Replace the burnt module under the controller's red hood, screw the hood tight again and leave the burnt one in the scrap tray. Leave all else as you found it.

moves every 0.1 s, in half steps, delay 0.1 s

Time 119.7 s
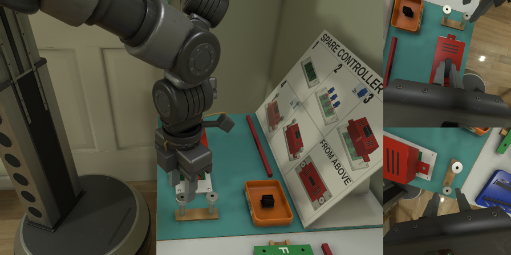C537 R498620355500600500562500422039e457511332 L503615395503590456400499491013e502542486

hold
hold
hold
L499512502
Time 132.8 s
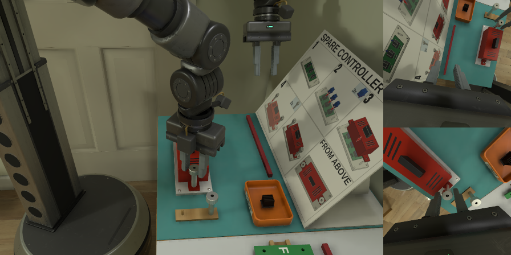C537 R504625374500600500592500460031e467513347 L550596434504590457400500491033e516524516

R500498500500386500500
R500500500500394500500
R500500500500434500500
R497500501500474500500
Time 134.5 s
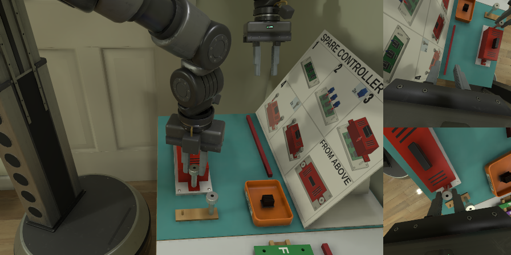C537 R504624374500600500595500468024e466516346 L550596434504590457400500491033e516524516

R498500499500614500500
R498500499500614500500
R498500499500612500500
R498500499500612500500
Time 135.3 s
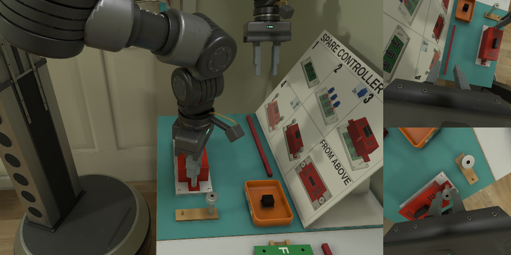C537 R504624374500600500457500410024e460528343 L550596434504590457400500491033e516524516

R498500499498612499500
R498500499498614499500e495514502
R499500497500614500500e500502500
R499500497500614500500e502498501
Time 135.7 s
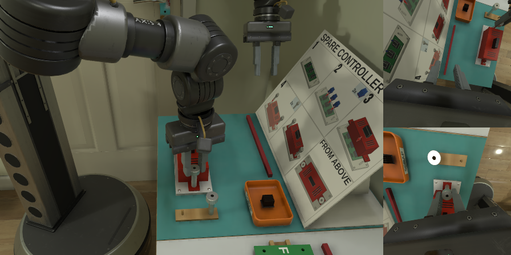C537 R504625374500600500404500471024e458533343 L550596434504590457400500491033e516524516

R498500499500612500500e500500500
R498500499500612500500e502498501
R498500499500612500500e500500500
R498500499500614500500e500500500
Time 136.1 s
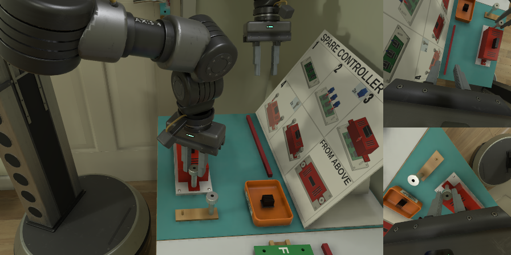C537 R504625374500600500414500551024e458532343 L550596434504590456400500491033e516524516

R498500499500614500500e503496499
R498500499500614500500
R498500499500612500500e500500500
R498500499500606500510
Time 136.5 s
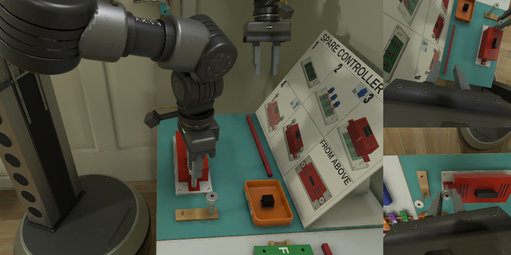C537 R504625374500600500481500598024e458533343 L550596434504590457400500491033e516524516

R498500499500568500507
hold
hold
hold
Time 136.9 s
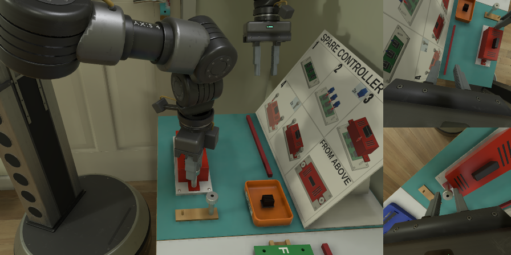C537 R504625374500600500532500595031e457534343 L550596434504590457400500491033e516524516

hold
L501500503
hold
R500500500500474500500
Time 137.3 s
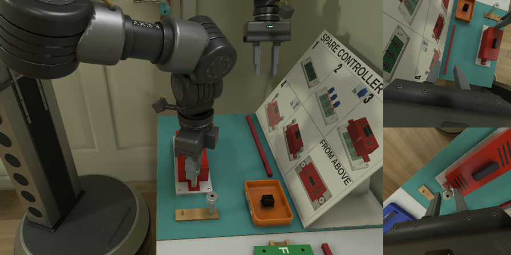C537 R504625374500600500531500595031e457534343 L550596434504590457400500491033e516524516

R500500500500430500500e513482501
R500498500500400500500 L498500499
R500498500500390500500
R498500499500388500500e512472499
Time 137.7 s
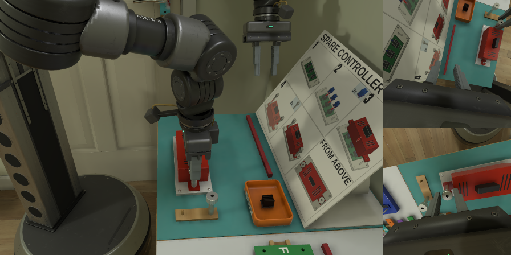C537 R504625374500600500478500598031e459531343 L550596434504590457400500491033e516524516

R500500500500386500500
R500498500500386500500
R500498500500386500500 L500498500
R500500500500388500500
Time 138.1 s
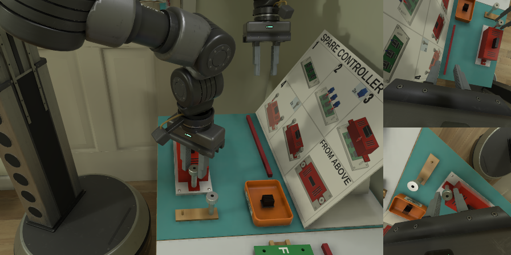C537 R504625374500600500412500548031e461525343 L549596434504590457400500491033e516524516

R500500500500388500500e517470510
R499500502500388500500
R500498500500388500500
R498500499500388500500
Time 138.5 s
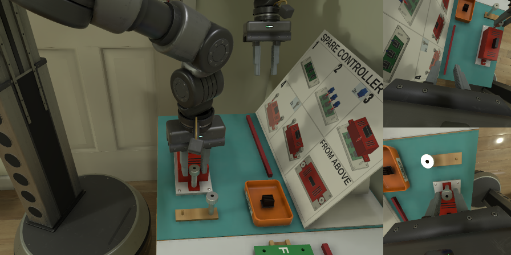C537 R504625374500600500405500468031e464519345 L550596434504590457400500491033e516524516

R500500500500386500500
R500498500500386500500
R500498500500388500500e509482509
R499500502502388501500e500496500 L500500500
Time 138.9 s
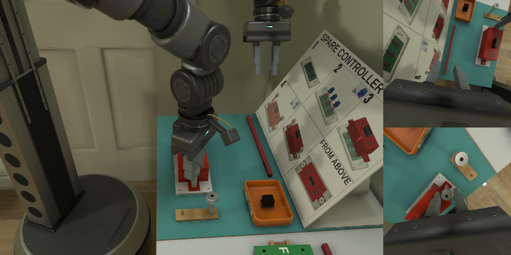C537 R504625374500600500461500408031e467514347 L550596434504590457400500491033e516524516

R500500500500388500500e495502496
R501500498500386500500e500500500
R500500500500386500500e500498500
R500500500500386500500e500500500
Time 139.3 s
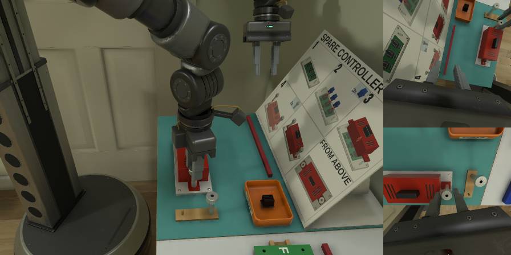C537 R504625374500600500542500409031e467513347 L549596434504590457400500491033e516524516

R500498500500388500500e497500497
R500500500502388501500e500500500
R498500499502388501500e502500501
R500500500500386500500
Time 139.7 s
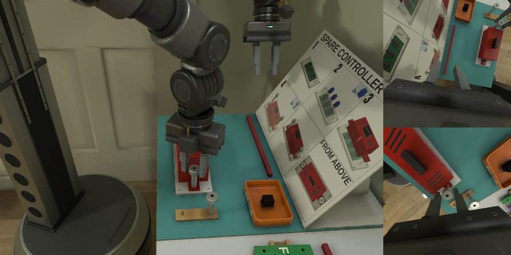C537 R504625374500600500595500470031e467513347 L550596434504590457400500491033e516524516

R500500500500386500500
R500498500500412500500
R499498502500458500500
hold
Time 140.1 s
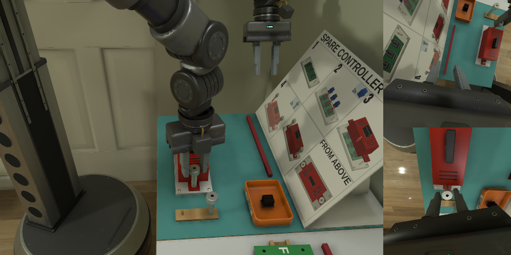C537 R504625374500600500592500539031e469510350 L550596434504590456400500491033e516524516

hold
R498500499500500500469
hold
R500500500
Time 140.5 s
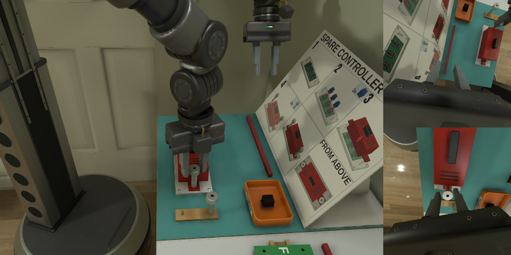C537 R504625374500600500591500541031e470510350 L550596434504590457400500491033e516524516

hold
hold
hold
hold
hold
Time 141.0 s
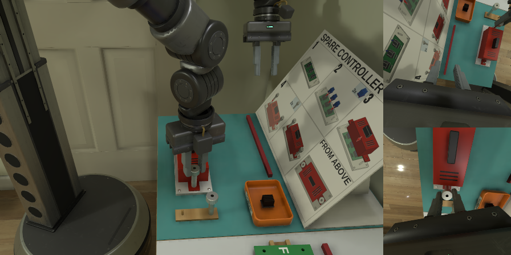C537 R504625374500600500591500541024e470510350 L550596434504590457400500491033e516524516

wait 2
R498500499500546500500
R498500499500594500500
R498500499500614500500
R498500499500614500500
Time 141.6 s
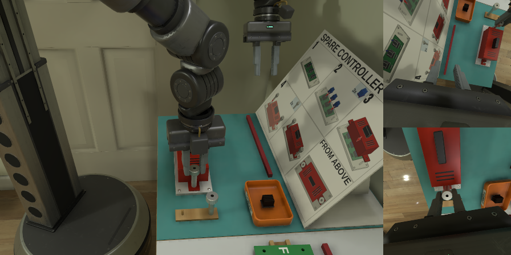C537 R504625374500600500600500509024e468512348 L550596434504590456400500491033e516524516

R498500499500614500500
R498500499500612500500
R498500499500614500500
R498500499500612500500
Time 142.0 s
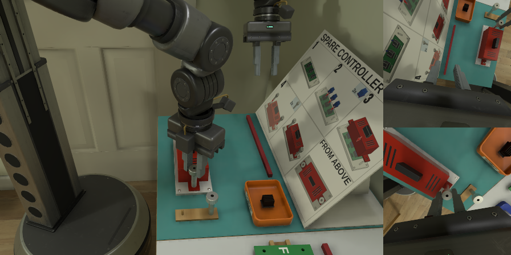C537 R504625374500600500573500432024e465518345 L550596434504590456400500491033e516524516

R498500499500614500500
R498500499500614500500
R498500499500612500500
R498500499500612500500
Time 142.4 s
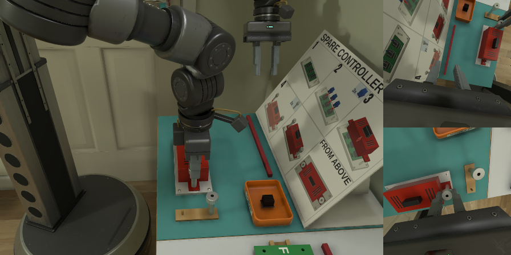C537 R504625374500600500498500400024e462524344 L550596434504590457400500491033e516524516

R498500499498614499500
R498500499498612499500e491520500
R498500499500612500500
R498500499500614500500
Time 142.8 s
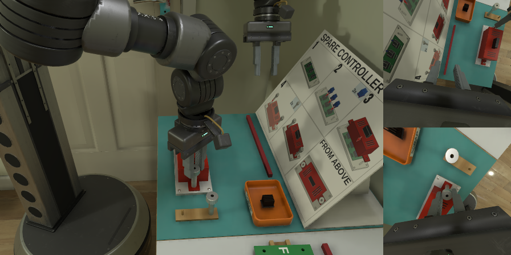C537 R504625374500600500425500434024e459530343 L550596434504590457400500491033e516524516

R498500499500614500500e495514502
R498500499500612500500e498502499
R498500499500614500500e502500501
R498500499500614500500e500502500
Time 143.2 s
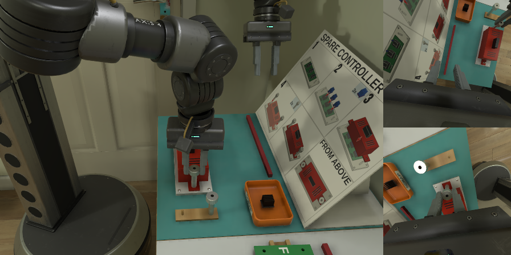C537 R504625374500600500401500512024e458533343 L550596434504590456400500491033e516524516

R498500499500612500500e500500500
R498500499500612500500e502498501
R498500499500614500500e500500500
R498500499500612500500e499498497
